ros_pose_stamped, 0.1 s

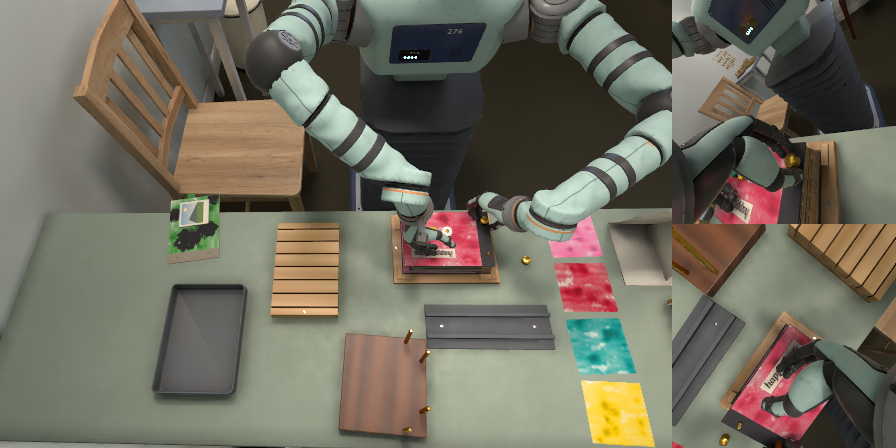R 549 -1 92, 18 80 -57, -13 -55 -82, 36, tips 13 15 105, 20 63 105, 6 63 105. L 481 99 74, 0 0 -100, 75 66 0, 25, tips 13 -20 105, 20 -58 106, 5 -58 105. Base. Camera 892 -164 883, -45 -6 -89, -2 100 -5
right_pose: {position: {x: 0.5492, y: -0.0009, z: 0.0922}, orientation: {x: -0.880, y: 0.098, z: -0.050, w: 0.462}}
right_gripper: {position: 0.0358}
right_thumb: {thumb_x: 0.0129, thumb_y: 0.0149, thumb_z: 0.1049}
right_index: {index_x: 0.0198, index_y: 0.0634, index_z: 0.1053}
right_middle: {middle_x: 0.0057, middle_y: 0.0633, middle_z: 0.1047}
left_pose: {position: {x: 0.4807, y: 0.0991, z: 0.0739}, orientation: {x: -0.410, y: -0.912, z: 0.001, w: 0.001}}
left_gripper: {position: 0.0254}
left_thumb: {thumb_x: 0.0129, thumb_y: -0.0201, thumb_z: 0.1045}
left_index: {index_x: 0.0204, index_y: -0.0583, index_z: 0.1060}
left_middle: {middle_x: 0.0048, middle_y: -0.0580, middle_z: 0.1053}
base: {forward: 0.0000, left: 0.0000, turn_left: 0.000}

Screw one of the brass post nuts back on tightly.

right_pose: {position: {x: 0.5499, y: -0.0015, z: 0.0884}, orientation: {x: -0.879, y: 0.098, z: -0.051, w: 0.464}}
right_gripper: {position: 0.0420}
right_thumb: {thumb_x: 0.0129, thumb_y: 0.0154, thumb_z: 0.1048}
right_index: {index_x: 0.0198, index_y: 0.0636, index_z: 0.1054}
right_middle: {middle_x: 0.0057, middle_y: 0.0753, middle_z: 0.1067}
left_pose: {position: {x: 0.4812, y: 0.0989, z: 0.0735}, orientation: {x: -0.402, y: -0.915, z: 0.001, w: 0.002}}
left_gripper: {position: 0.0265}
left_thumb: {thumb_x: 0.0130, thumb_y: -0.0194, thumb_z: 0.1046}
left_index: {index_x: 0.0204, index_y: -0.0583, index_z: 0.1050}
left_middle: {middle_x: 0.0047, middle_y: -0.0589, middle_z: 0.1053}
